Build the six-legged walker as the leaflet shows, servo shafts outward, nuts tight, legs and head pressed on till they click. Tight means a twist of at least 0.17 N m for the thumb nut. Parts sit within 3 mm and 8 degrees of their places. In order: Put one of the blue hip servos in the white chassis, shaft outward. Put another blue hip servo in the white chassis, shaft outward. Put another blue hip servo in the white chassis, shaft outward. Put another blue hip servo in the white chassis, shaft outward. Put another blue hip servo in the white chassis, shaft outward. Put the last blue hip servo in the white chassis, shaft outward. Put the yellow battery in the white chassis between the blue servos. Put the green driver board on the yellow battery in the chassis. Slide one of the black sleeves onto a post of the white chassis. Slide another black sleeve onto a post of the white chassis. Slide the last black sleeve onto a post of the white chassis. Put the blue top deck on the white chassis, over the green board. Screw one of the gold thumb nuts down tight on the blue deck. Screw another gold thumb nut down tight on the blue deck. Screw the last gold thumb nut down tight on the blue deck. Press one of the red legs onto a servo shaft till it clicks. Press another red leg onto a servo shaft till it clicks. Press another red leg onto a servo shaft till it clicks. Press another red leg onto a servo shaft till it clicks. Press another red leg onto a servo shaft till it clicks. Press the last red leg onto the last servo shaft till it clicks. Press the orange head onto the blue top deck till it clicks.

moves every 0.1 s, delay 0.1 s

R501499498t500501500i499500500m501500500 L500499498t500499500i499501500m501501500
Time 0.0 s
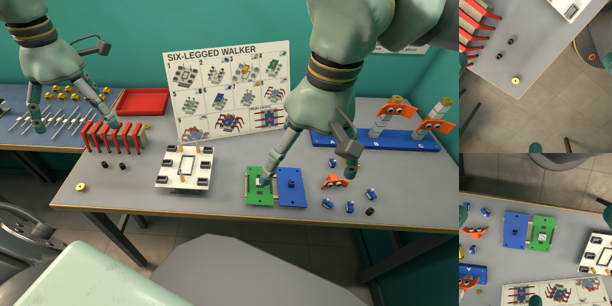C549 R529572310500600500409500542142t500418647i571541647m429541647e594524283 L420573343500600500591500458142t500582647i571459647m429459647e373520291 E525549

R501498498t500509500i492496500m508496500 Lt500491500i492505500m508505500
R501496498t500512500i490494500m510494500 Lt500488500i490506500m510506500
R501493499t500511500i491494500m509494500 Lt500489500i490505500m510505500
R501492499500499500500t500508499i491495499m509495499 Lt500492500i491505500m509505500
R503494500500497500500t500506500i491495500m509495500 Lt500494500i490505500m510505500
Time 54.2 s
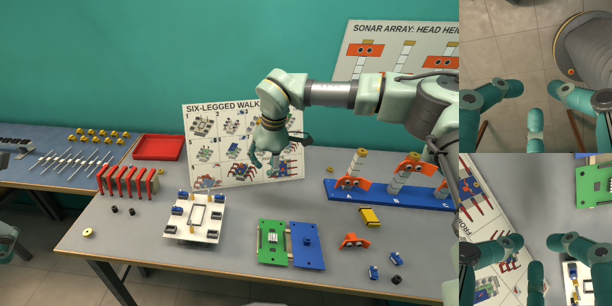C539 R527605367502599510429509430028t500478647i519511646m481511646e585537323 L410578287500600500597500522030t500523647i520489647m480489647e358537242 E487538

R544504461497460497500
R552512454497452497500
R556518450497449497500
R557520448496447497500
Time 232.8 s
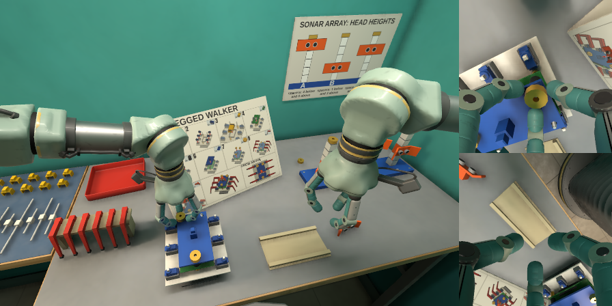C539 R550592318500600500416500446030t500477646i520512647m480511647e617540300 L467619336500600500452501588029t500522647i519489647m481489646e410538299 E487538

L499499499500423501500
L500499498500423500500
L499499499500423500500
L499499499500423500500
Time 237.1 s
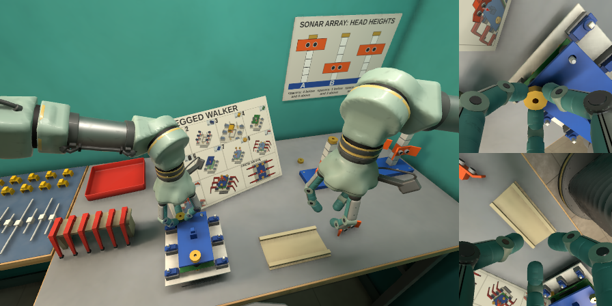C539 R550592318500600500416500446030t500477646i520512647m480511647e617540300 L467619336500600500595500467018t500516646i514491646m485491646e413532299 E487538

L499498499500577500500
L500498499500577500500
L500498499500578500500
L500498499500578500500
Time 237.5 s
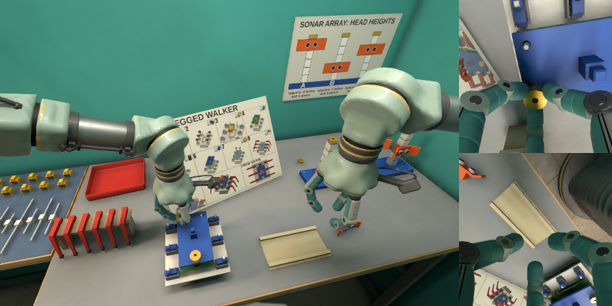C539 R550592318500600500416500446030t500477646i520512647m480511647e617540300 L467619336500600500536500407018t500516646i515492646m485491646e414531299 E487538

L500498499500577500500
L500498498500562500500
L500498498500539499500
hold
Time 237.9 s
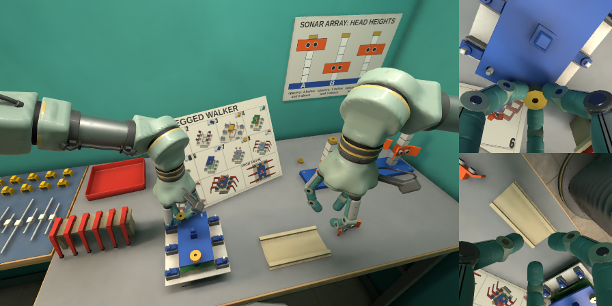C539 R550592318500600500416500446030t500477646i520512647m480511647e617540300 L467619336500600500458500409018t500516646i515492646m485491646e414530299 E487538

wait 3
Lt500488494i486510491m514508492
Lt500496499i496503498m504503498
Lt500501500i501500500m499500500
Lt500502500i502499500m499499500
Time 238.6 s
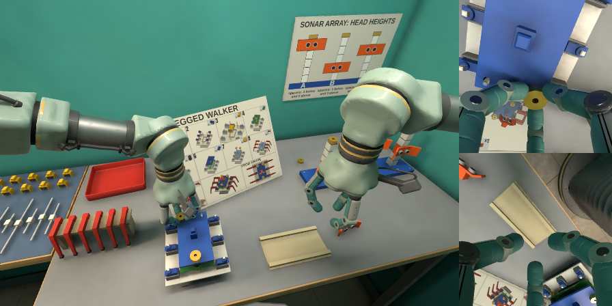C539 R550592318500600500416500446030t500477646i520512647m480511647e617540300 L467619336500600500450500413021t500518647i516491646m483491646e414530299 E487538

Lt500503500i503498500m498498500
L499499499
Li502499500
hold
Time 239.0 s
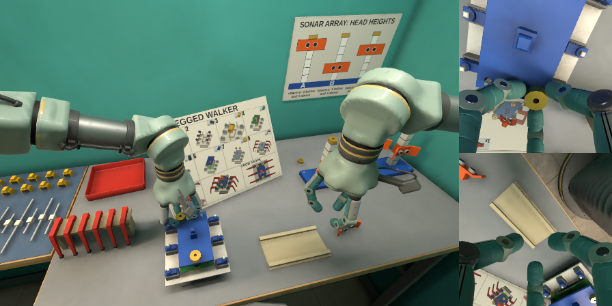C539 R550592318500600500416500446030t500477646i520512647m480511647e617540300 L467619336500600500450500413027t500521647i518490646m481489646e414530299 E487538

L499499499500497500500t500501500
L499499499500485500500i501499500
L499498498500470501500
L499498498500452501500t500501500
L499498498500439500500
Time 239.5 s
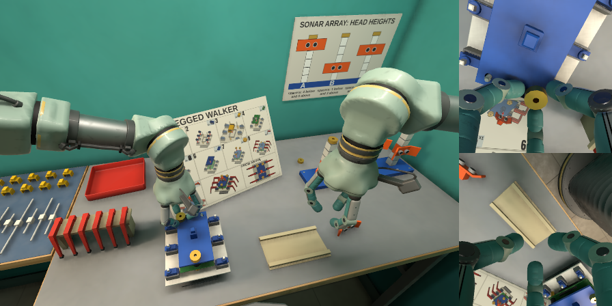C539 R550592318500600500416500446030t500477646i520512647m480511647e617540300 L467619336500600500468500405028t500521647i519489646m481489646e414531299 E487538

L499498499500432500500
L499499499500429500500
L499499499500428500500e502501501
L499499499500428500500
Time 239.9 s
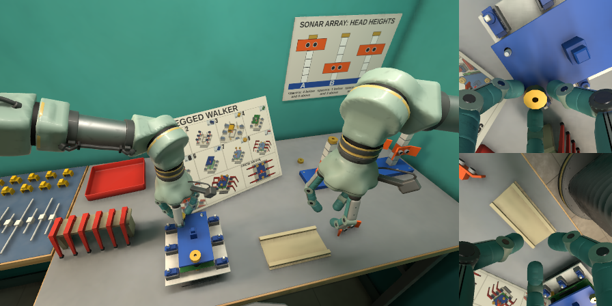C539 R550592318500600500416500446030t500477646i520512647m480511647e617540300 L467619336500600500542500409028t500522647i519489646m481489646e413532299 E487538

L499498499501428500500
L499498498500428500500
L499499498500428500500
L499499498500427500500
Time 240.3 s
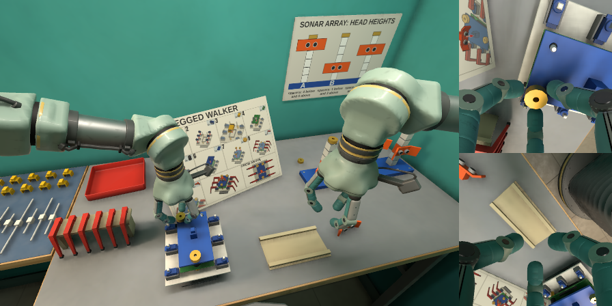C539 R550592318500600500416500446030t500477646i520512647m480511647e617540300 L466619336500600500595500468028t500522647i519489646m481489646e413532299 E487538

L500499499500427501500
L500498499500428500500
L500499499500428500500
L499499498500428500500
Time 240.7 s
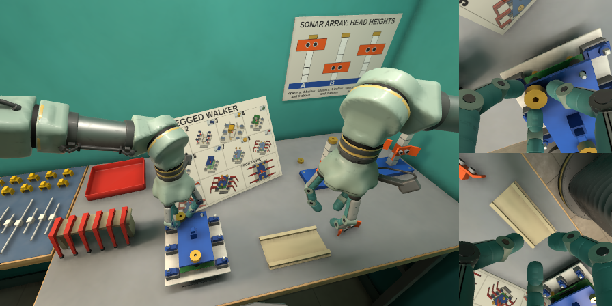C539 R550592318500600500416500446030t500477646i520512647m480511647e617540300 L467619336500600500588500547028t500522647i519489646m481489646e412533299 E487538

L499499498500428500500
L499499498500428500500
L499499499500428500500
L499499499500428500500
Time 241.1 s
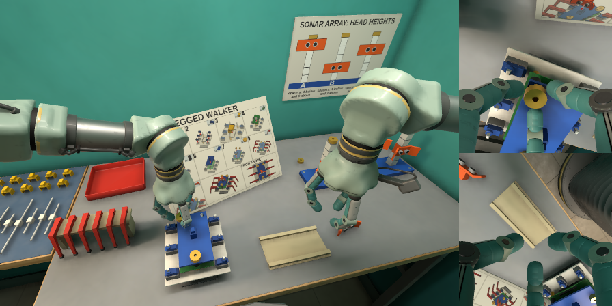C539 R550592318500600500416500446030t500477646i520512647m480511647e617540300 L467619336500600500526500597028t500522647i519489646m481489646e411535299 E487538

L500499499500427500500
L499499498500427500500
L499499498500428501500
L499499499500433500500
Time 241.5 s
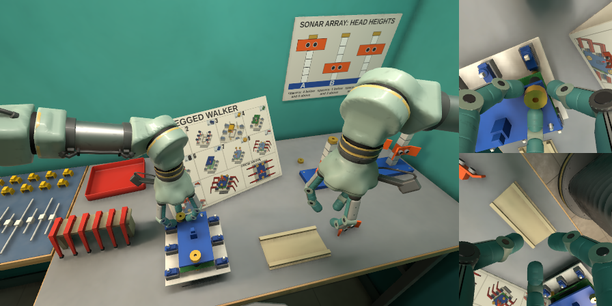C539 R550592318500600500416500446030t500477646i520512647m480511647e617540300 L467619336500600500447500585028t500522647i519489646m481489646e410538299 E487538

L499499499500453500500
L500499499500474500500
hold
hold
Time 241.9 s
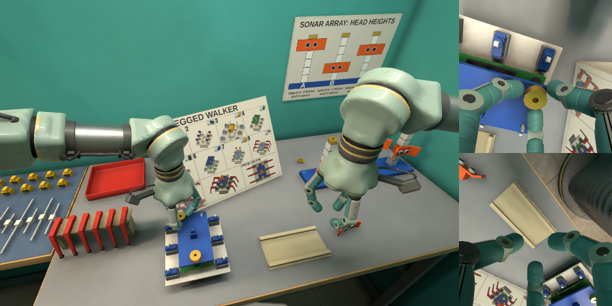C539 R550592318500600500416500446030t500477646i520512647m480511647e617540300 L467619336500600500412500548028t500522647i519489646m481489646e410539300 E487538

hold
Lt500498500
Lt500494500i496502500m504503500
hold
Lt500494500i496502500
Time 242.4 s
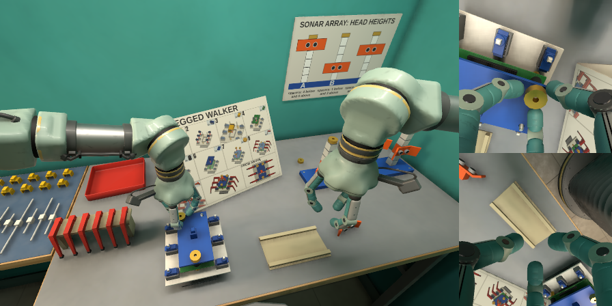C539 R550592318500600500416500446030t500477646i520512647m480511647e617540300 L467619336500600500412500547024t500519647i518490647m483490646e410539300 E487538

Lt500500499i496503500m499500500
Lt500497498i498501499m502501499
Lt500490496i490506495m511506495
Lt500485493i485509491m517510491
hold
L499499498500509500500
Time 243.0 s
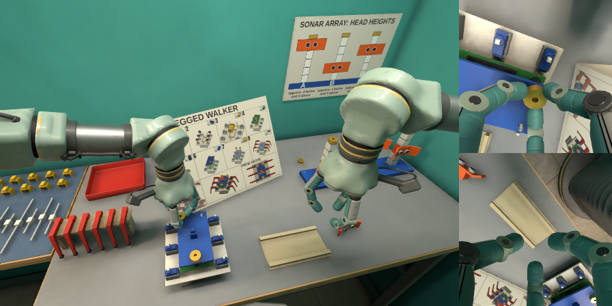C539 R550592318500600500416500446030t500477646i520512647m480511647e617540300 L467619336500600500412500547019t500517647i515491646m485491646e410539299 E487538

L499499498500522500500t500487494
L499499498500540500500
L499499498500555500500
L499499498500565499500
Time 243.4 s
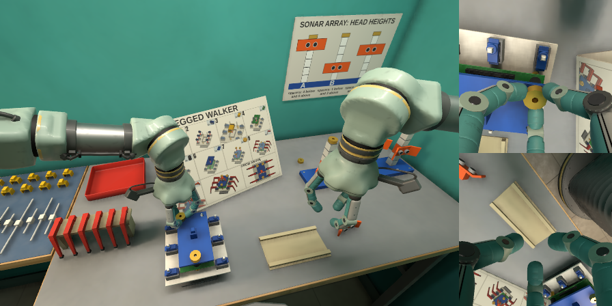C539 R550592318500600500416500446030t500477646i520512647m480511647e617540300 L467619336500600500434500575019t500516647i515491646m484491646e410538299 E487538

L499499498500570499500
L499499498500572500500t500486493i485511491m518509490
L499499498500573500500t500484492i483512489m520510488
L499499498500573500500t500482491i481513488m522511487
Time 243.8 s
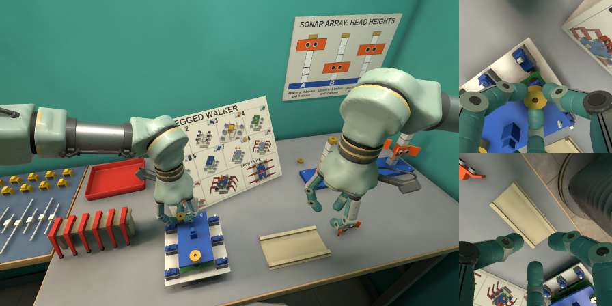C539 R550592318500600500416500446030t500477646i520512647m480511647e617540300 L467619336500600500508500600018t500516647i515491646m485491646e411536299 E487538

L499499498500573500500
L499498498500573500500
L499498498500573500500
L499498498500573500500t500485493i484511490m518510490
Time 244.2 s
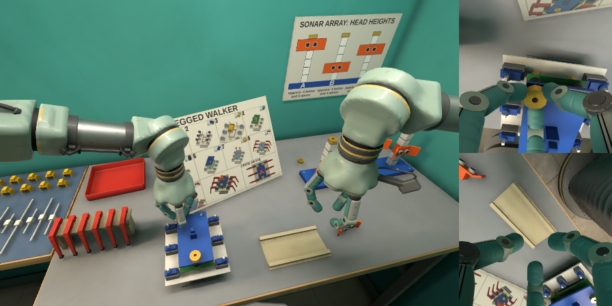C539 R550592318500600500416500446030t500477646i520512647m480511647e617540300 L467619336500600500579500562018t500516647i514491646m485492646e412534299 E487538

L499499499500573499500t500487493i486510491m516508491
L499499499500573499500t500485493i485512490m518509490
L499499499500573499500t500486494i487512492m517507491
L499498498501563500500i489514492
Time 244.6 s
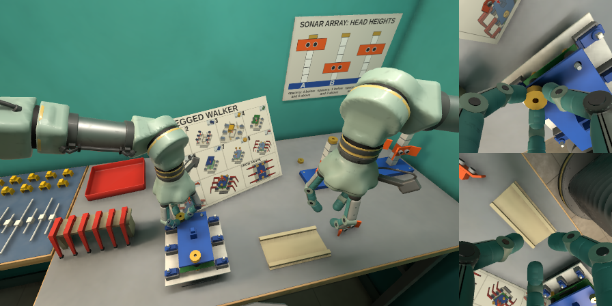C539 R550592318500600500416500446030t500477646i520512647m480511647e617540300 L467619336500600500599500485018t500517647i512489645m484493646e413533299 E487538

L499498498500548500500t500484493i488516491m520506490
L499499499500488500500t500483492i487517490m522506489
Li487518490m522505489
hold
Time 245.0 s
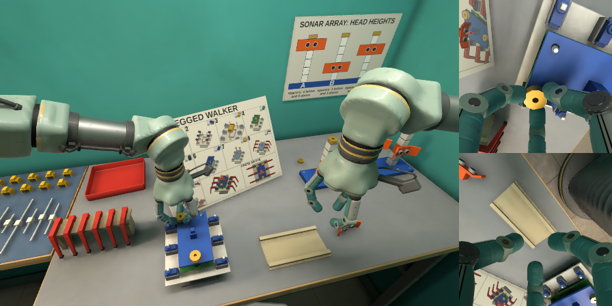C539 R550592318500600500416500446030t500477646i520512647m480511647e617540300 L466619336500600499595500468018t500517647i514490646m485491646e413533299 E487538

Li485516489m519508489
L500499500
L500499500500502500500t500481490i480515486m519512488
L500499500500510500500
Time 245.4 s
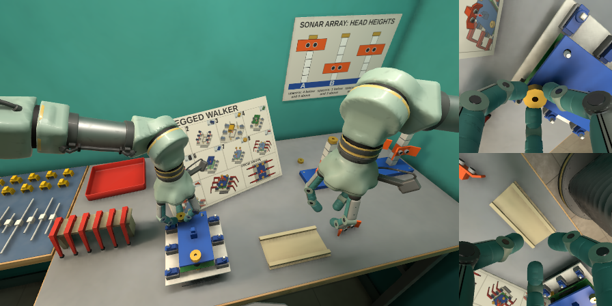C539 R550592318500600500416500446030t500477646i520512647m480511647e617540300 L467620336500600499597500477018t500517647i516492646m487490646e413533300 E487538

L500499500500519500500
L500499500501524500500i480516486m519512487
L500499500501526500500
L499499500501526500500
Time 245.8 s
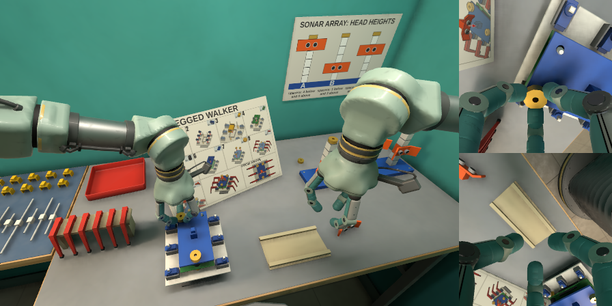C539 R550592318500600500416500446030t500477646i520512647m480511647e617540300 L467619336500600500590500455018t500517647i513489646m485493646e413532300 E487538

L499499499500526500500i484519487m522509487
L499499499500526500500
L499499499500524500500i487522487m524507486
L499499499500520500500
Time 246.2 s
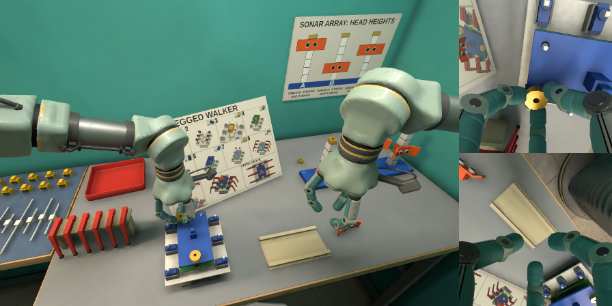C539 R550592318500600500416500446030t500477646i520512647m480511647e617540300 L466619336500600500573500432018t500517647i511488645m484494646e413532299 E487538

L499499498500493500500
Li488523487m525506487
hold
hold
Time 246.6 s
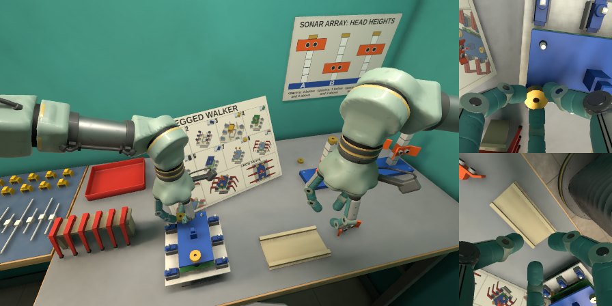C539 R550592318500600500416500446030t500477646i520512647m480511647e617540300 L466619336500600499577499437018t500517647i513490646m486493646e413532299 E487538

hold
L500499499500502500500
L500499499500504500500
L500499499500505500500t499480489i486523486m522508487
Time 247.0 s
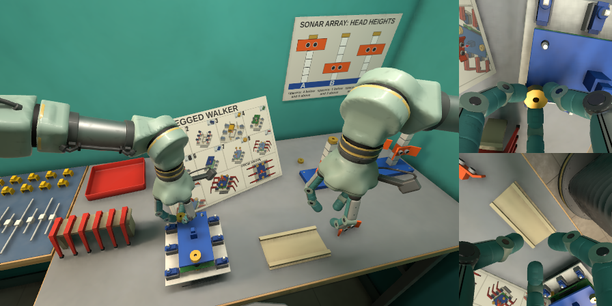C539 R550592318500600500416500446030t500477646i520512647m480511647e617540300 L466619336500600499577499436018t500517647i513490646m486492646e413532299 E487538

L500499499501505500500
L500499499501504500500
hold
hold
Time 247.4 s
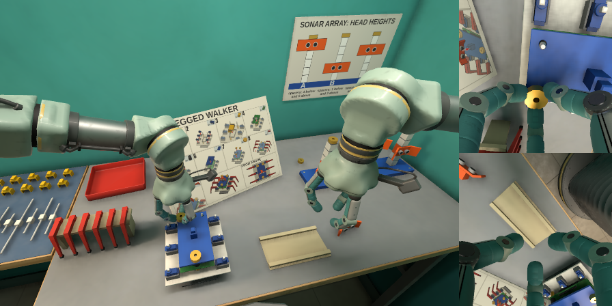C539 R550592318500600500416500446030t500477646i520512647m480511647e617540300 L467620336500600500575500433018t500517647i513490646m486492646e413532299 E487538

Lt499480489i487524486m521508488
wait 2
L500498498t500489495i492511494m511504495
Lt500499500i499500500m501500500
L500497498t500501500i501499500m499499500
L499496499500501500500t500503500i503500500m498499500
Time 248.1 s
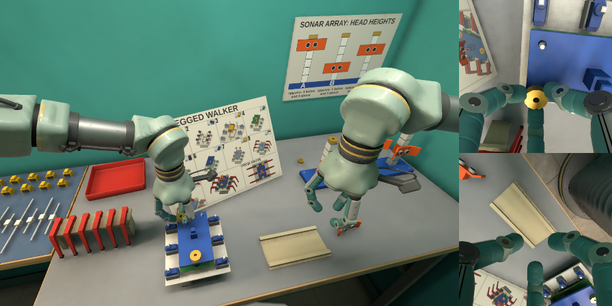C539 R550592318500600500416500446030t500477646i520512647m480511647e617540300 L467619336500600500574500433021t500519647i513488646m484491647e413532299 E487538

L499494499t500504499i504500499m498498499
L499489499t500505500i505500500m497498500
L499480498t500503500i505499501m497498500
L499471498i503500501
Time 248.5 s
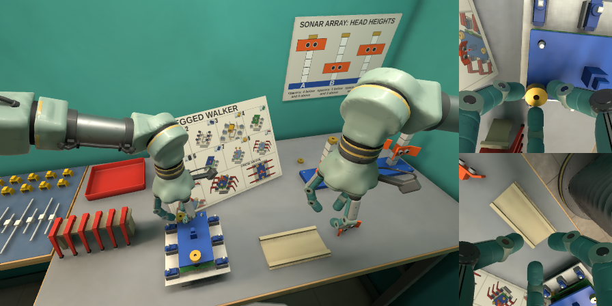C539 R550592318500600500416500446030t500477646i520512647m480511647e617540300 L467616336500600500574500432029t500523647i519488646m481489646e413530299 E487538

L499468498
L499471499
L499481499
hold
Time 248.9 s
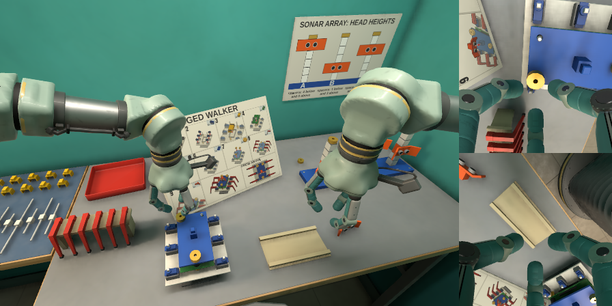C539 R550592318500600500416500446030t500477646i520512647m480511647e617540300 L467607336500600500574500432031t500524647i520488646m480489646e413524297 E487538

hold
hold
hold
B500497505
B499488518
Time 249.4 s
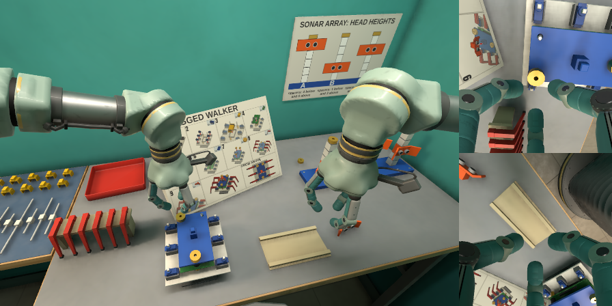C539 R550592318500600500416500446030t500477646i520512647m480511647e618540300 L467607336500600500574500432031t500524647i520488646m480489646e413524297 E487538

B497475536
B497463552
B497457561
B497457563
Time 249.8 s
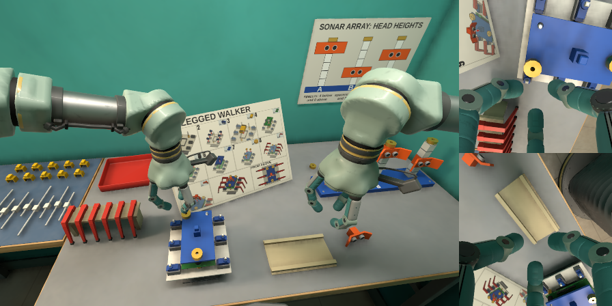C539 R550592318500600500416500446030t500477646i520512647m480511647e618540300 L467607336500600500574500432031t500524647i520488646m480489646e414524297 E487538

B497462556
B497471542
B498484523
B498491514
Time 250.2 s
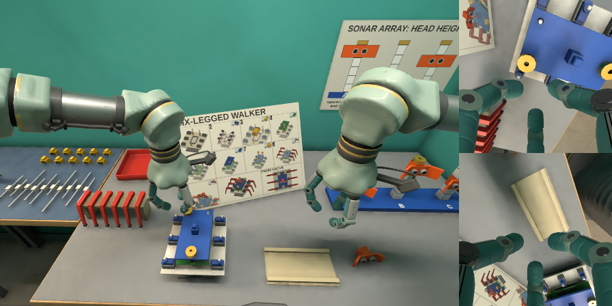C539 R549592318499600500416500446030t500477646i520512647m480511647e615540300 L465607336500600500574500432031t500524647i520488646m480489646e410524296 E487538

B495487521
B490475539
B487463555
B485457562
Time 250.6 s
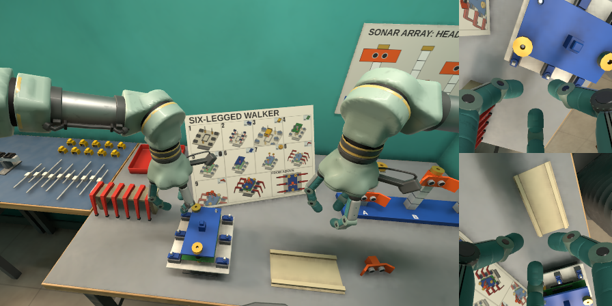C539 R551592318501600500416501446030t500477646i520512647m480511647e620540299 L468607336501600500574499432031t500524647i520488646m480489646e416524297 E487538

B486458561
B488465552
B491476537
hold
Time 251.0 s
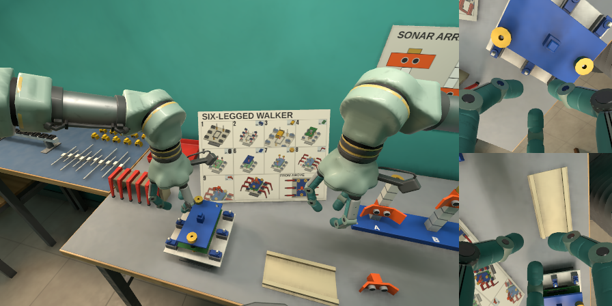C539 R549592319499600500416499446030t500477646i520512647m480511647e614540301 L465607337499600500574500432031t500524647i520488646m480489646e410524297 E487538

hold
hold
hold
hold
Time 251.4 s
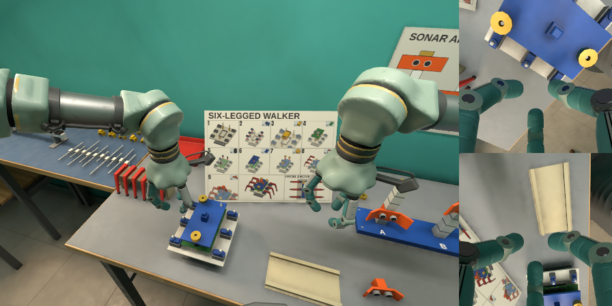C539 R550592318500600500416500446030t500477646i520512647m480511647e618540300 L467607336501600500574499432031t500524647i520488646m480489646e414524297 E487538

hold
hold
hold
hold
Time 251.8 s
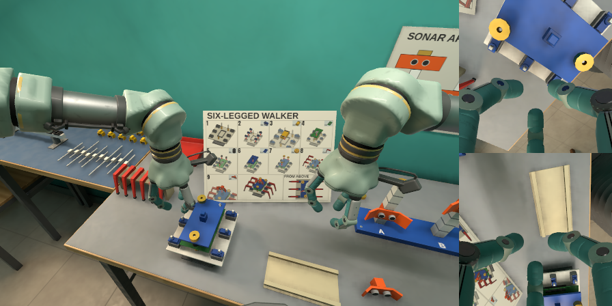C539 R550592318500600500416500446030t500477646i520512647m480511647e617540300 L466607336500600500574500432031t500524647i520488646m480489646e412524297 E487538

hold
hold
hold
R501493500500499500500t500499500
